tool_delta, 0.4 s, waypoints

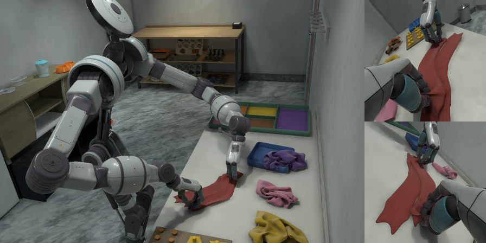R -36 1004 1156, 0 100 0, 96 0 27, 0, tips 22 53 150, 30 70 153, 6 68 151. L 177 993 1341, 1 100 0, 27 0 96, 1, tips 22 -48 152, 29 -70 154, 6 -70 153. Base. Camera 1024, -3 45 89, 100 7 0

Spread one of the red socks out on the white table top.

R499501501500500500500t503521491i499482493m501494498 L500500500500500500499t504472489i499520492m501508497 B500500500
